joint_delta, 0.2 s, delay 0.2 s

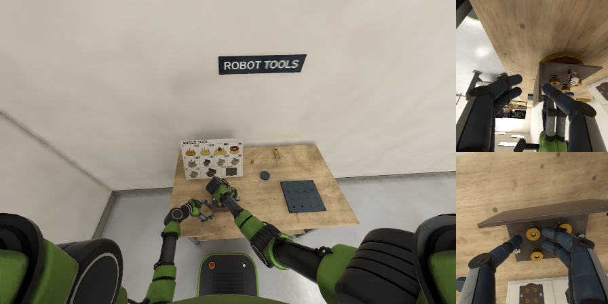R joints -38 14 68 -33 -105 -56, 447 -7 92, 0 0 -100, -3 100 0, 30, tips 0 -24 145, 12 23 147, -12 23 147. L joints 7 -21 96 55 -43 161, 382 105 104, 4 -67 -74, 100 5 0, 32, tips 0 25 145, 12 -24 147, -12 -24 147. Torso joints 835. Base. Head 0 52. Camera 108 1 1014, 62 0 -78, 0 -100 0

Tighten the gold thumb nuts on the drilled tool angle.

R502511456504529516500t500500500i500500500m500500500 L499500500500500500499t500499500i500500500m500500500 E500500
